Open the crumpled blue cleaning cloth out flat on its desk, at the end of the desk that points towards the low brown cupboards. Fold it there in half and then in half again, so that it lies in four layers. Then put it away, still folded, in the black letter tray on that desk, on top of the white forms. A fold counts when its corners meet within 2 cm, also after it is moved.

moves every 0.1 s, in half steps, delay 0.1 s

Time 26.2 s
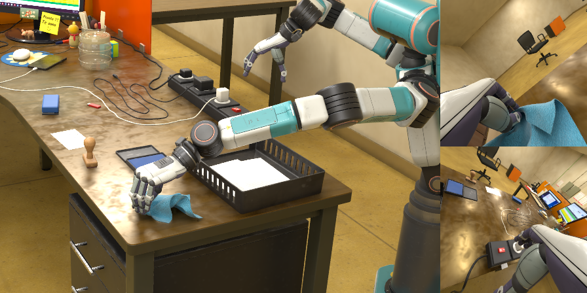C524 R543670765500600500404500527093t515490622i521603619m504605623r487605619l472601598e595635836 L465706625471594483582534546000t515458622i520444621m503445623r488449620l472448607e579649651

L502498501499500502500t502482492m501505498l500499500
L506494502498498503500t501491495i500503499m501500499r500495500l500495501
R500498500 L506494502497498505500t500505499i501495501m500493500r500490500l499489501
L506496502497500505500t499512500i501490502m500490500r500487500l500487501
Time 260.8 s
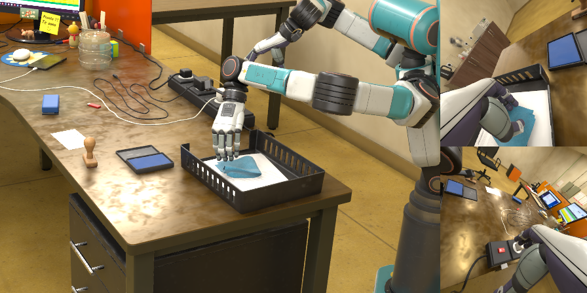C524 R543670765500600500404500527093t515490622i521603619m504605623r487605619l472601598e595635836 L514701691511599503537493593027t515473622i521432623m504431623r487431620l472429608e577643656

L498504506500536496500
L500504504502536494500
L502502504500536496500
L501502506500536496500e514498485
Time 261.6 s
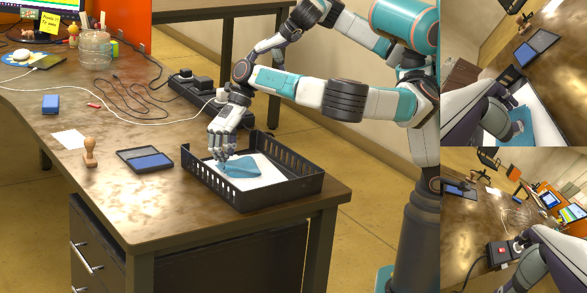C524 R543670765500600500404500527093t515490622i521603619m504605623r487605619l472601598e595635836 L514703694518598495580488559027t515473622i521432623m504431623r487431620l472429608e582645650

L501502503499520497500
hold
R501498498 L502498497
L502498497
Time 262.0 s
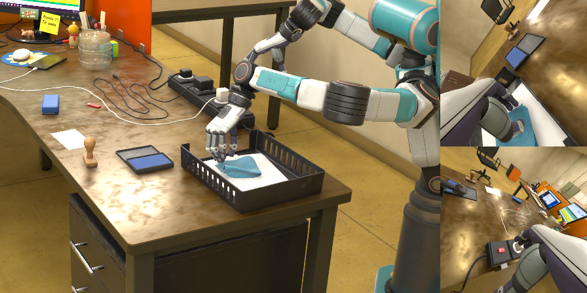C524 R543670765500600500404500527093t515490622i521603619m504605623r487605619l472601598e595635836 L514703694519598492586487549027t515473622i521432623m504431623r487431620l472429608e583646649

hold
hold
L501508503497500501500
L501518503
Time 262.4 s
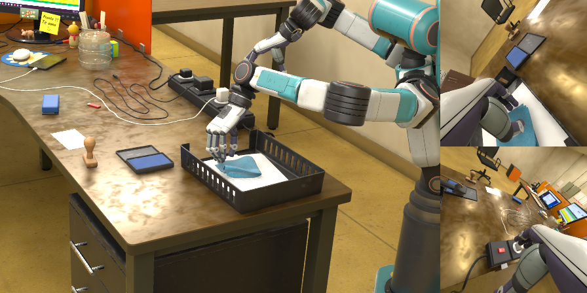C524 R543670765500600500404500527093t515490622i521603619m504605623r487605619l472601598e595635836 L514704694519598492586487549027t515473622i521432623m504431623r487431620l472429608e582646649

L502518501497500501500
L500512500
L500508500
hold
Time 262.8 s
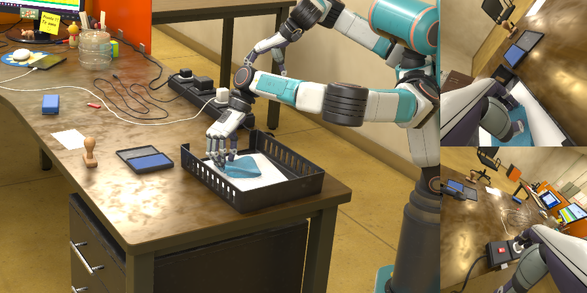C524 R543670765500600500404500527093t515490622i521603619m504605623r487605619l472601598e595635836 L514707694519598490586488549027t515473622i521432623m504431623r487431620l472429608e582647649

hold
L502500501
hold
Li500499500
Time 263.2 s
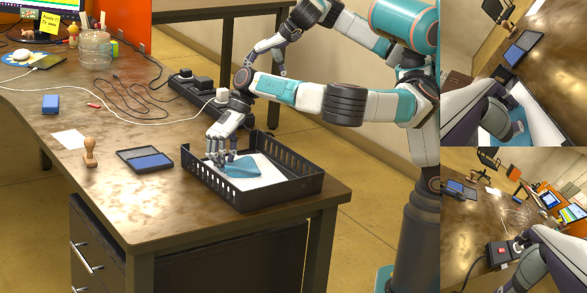C524 R543670765500600500404500527093t515490622i521603619m504605623r487605619l472601598e595635836 L514707694519598490586488550027t515473622i521432623m504431623r487431620l472429608e582647649

hold
R500500500
R501500498 Lt500497500i500501500m500501500r500502500l500499500
L498500496t500498499m500499500r500504500l500503500
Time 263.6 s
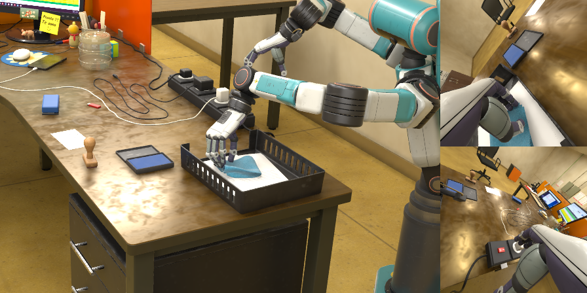C524 R543670765500600500404500527093t515490622i521603619m504605623r487605619l472601598e596635836 L515707694519598490586488549026t515473622i521432623m504431623r487431620l472429608e582647649

L495500497t500492498i500503500m500502500r500505500l500506500
R500498500 Lt501486495i500506499m500504499
Lt502483494i500508498m500505499
Lt501486495i500507498m500505499r500502500l500502500
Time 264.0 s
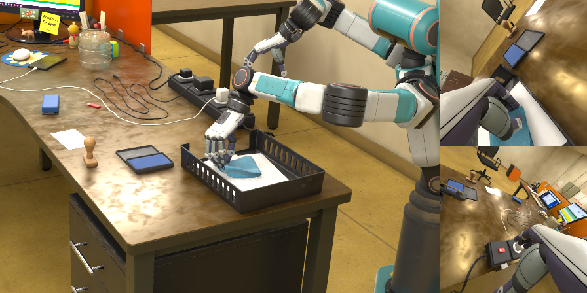C524 R543670765500600500404500527093t515490622i521603619m504605623r487605619l472601598e595635836 L514707694519598490586488550009t516460618i521438622m504435622r488436620l472434608e582647649

Lt501494498
Lt500500501i500501500m500501500r500502500l500502500
Lt500503502r500502500
Lt499505503i500499501l501502500
Lt499506503i500498501m500499501r500502500
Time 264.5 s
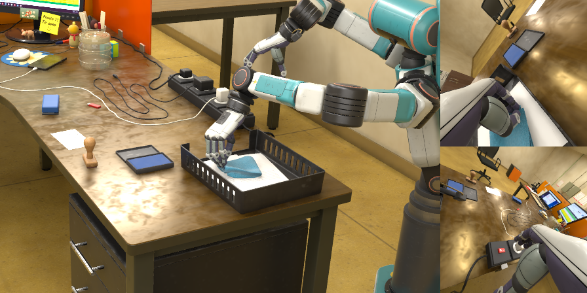C524 R543670765500600500404500527093t515490622i521603619m504605623r487605619l472601598e595635836 L514707694519598490586488550003t516457618i521441621m504437622r488439620l472437608e582647649

Lt499505502l500502500
Lr500502500l500502500
Lt500503501
Li500499500
Lt500502501
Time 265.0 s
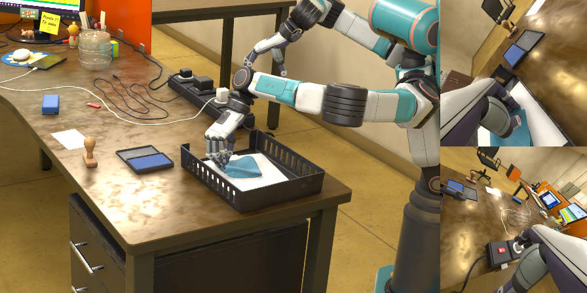C524 R543670765500600500404500527093t515490622i521603619m504605623r487605619l472601598e595635836 L514707694519598490586488550010t515462620i521439622m504436623r488441620l472439608e582647649

Lt500502501
L502498501t500502501i500498501
L502494501t500506501i500495501m500497500r500495500l500495500
L502492501t500511501i500491501m500493501r500488500l501492500
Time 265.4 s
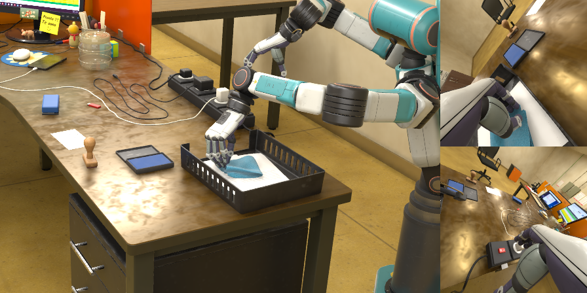C524 R544670765500600500404500527093t515490622i521603619m504605623r487605619l472601598e595635836 L514707693519598491586488550012t515464621i521438622m504436623r488441620l473439608e582647649

L499490502t500513500i500491500m500491500r500490500l499487500
L499486502i500493500r500490500l500489499
L499484502e501490503
L506478494e506488499
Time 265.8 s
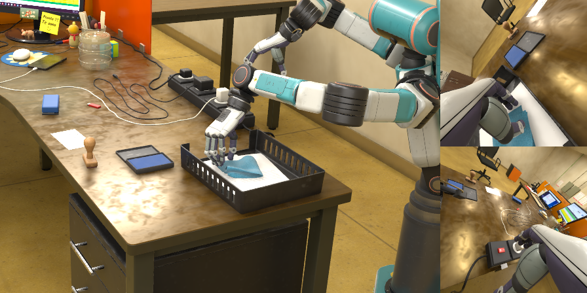C524 R543670765500600500404500527093t515490622i521603619m504605623r487605619l472601598e595635836 L514705694519598491586488549034t515477622i521428624m504427623r487429620l472426608e582646649

L515468481
L524468466501502503500
L533484457498504506500
L539498451498506506500
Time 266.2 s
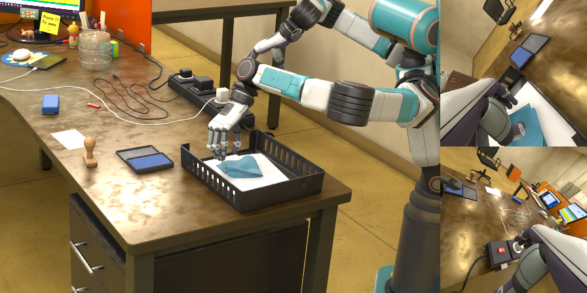C524 R543670765500600500404500527093t515490622i521603619m504605623r487605619l472601598e595635836 L517699689517598490587490548036t515478622i521427623m504427623r487427620l473424608e588647643

L540502452498506506500
L539502454498504506500
L539502454497504508500
L540502452497506508500
